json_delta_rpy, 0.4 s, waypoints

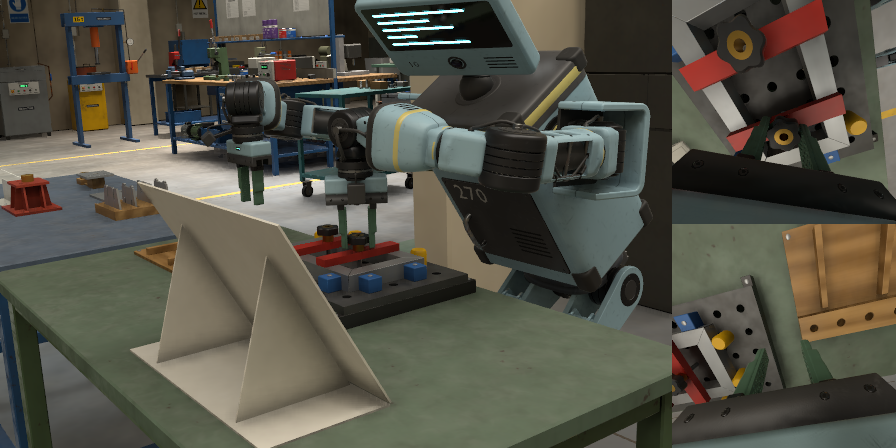R 538 -270 145, 0 0 -100, 1 -100 0, 46. L 496 53 101, 0 0 -100, -82 57 0, 39. Base. Camera 1335 1242 465, -54 -81 -22, -83 56 -5

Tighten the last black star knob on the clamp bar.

{"right": {"position": {"x": -0.2, "y": 0.5, "z": -0.1}}, "left": {"position": {"x": 0.1, "y": 2.8, "z": 0.0}, "rotation": {"roll": 0.0, "pitch": 0.0, "yaw": -8.1}, "grip": 0.31}, "base": {"forward": 0.1, "left": 0.0, "turn_left": 0.0}}
